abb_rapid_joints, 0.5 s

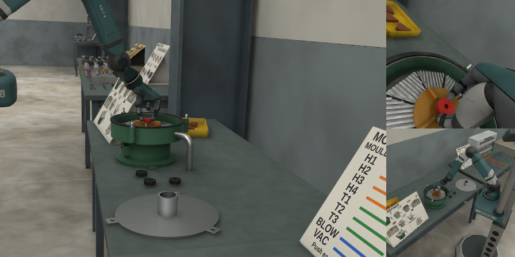R joints -4 39 118 -14 14, 595 59 156, 2 15 -99, 99 -12 0, 14, tips 13 27 123, 16 68 125, 6 45 64. Torso joints 705. Base. Camera 7 -1385 482, 46 86 -23, 89 -46 4
MoveAbsJ [-3.9,38.7,117.7,-14.1,13.9], vmax, fine, tool0;
g_MoveTo 13.9;
Set_thumb [12.9,27.1,123.4];
Set_index [15.6,67.5,125.1];
Set_middle [6.5,44.6,64.0];
Set_torso [705.0];
Set_base [0.0,0.0,0.0];

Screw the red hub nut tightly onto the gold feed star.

MoveAbsJ [-3.7,38.6,117.8,-14.1,13.8], vmax, fine, tool0;
g_MoveTo 24.5;
Set_thumb [14.2,19.4,124.5];
Set_index [15.1,74.5,125.2];
Set_middle [6.5,43.4,71.3];
